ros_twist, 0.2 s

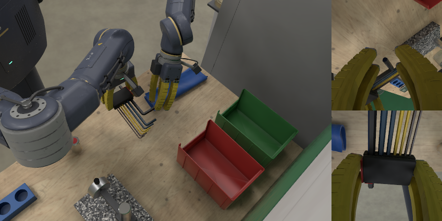R 424 9 1072, 0 0 -100, -51 -86 0, 72. L 552 29 1086, 2 -49 -87, 64 -67 39, 27. Camera 729 -487 1929, -15 51 -85, 93 37 6

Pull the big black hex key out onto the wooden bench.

right_twist: {linear: {x: 0.000, y: 0.000, z: 0.000}, angular: {x: 0.00, y: 0.00, z: 0.00}}
right_gripper: {position: 0.062}
left_twist: {linear: {x: -0.018, y: -0.005, z: -0.035}, angular: {x: 0.97, y: 0.24, z: 0.68}}
left_gripper: {position: 0.026}
